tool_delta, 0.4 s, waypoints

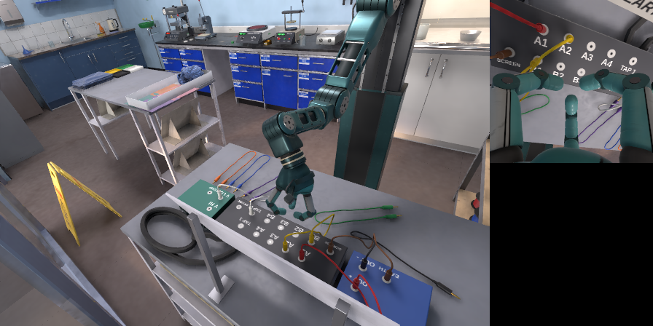R 60 538 459, -14 98 -11, -66 -1 75, 24, tips 0 -21 136, 18 10 136, -17 10 136. Base. Camera 1503, -7 60 79, 99 12 0

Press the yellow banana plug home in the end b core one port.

R489452501503508446501t500500500i500500500m500500500 B500500500
